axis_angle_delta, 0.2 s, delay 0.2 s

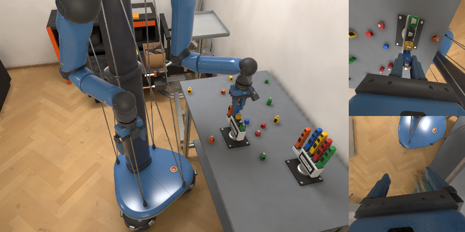R 211 -205 989, 0 0 -100, 0 100 0, 94. L 357 291 971, 0 0 -100, -52 -86 0, 23. Base. Camera 762 -500 1770, -50 48 -72, 68 73 1

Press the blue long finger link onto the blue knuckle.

right position: -0.1 -0.1 0.0; rotation: 0.52 -0.85 0.01 0.1
left position: -0.1 -0.1 0.3; rotation: 0.85 -0.51 -0.13 0.1; gripper: 4.2
base: 0.0 0.0 0.0
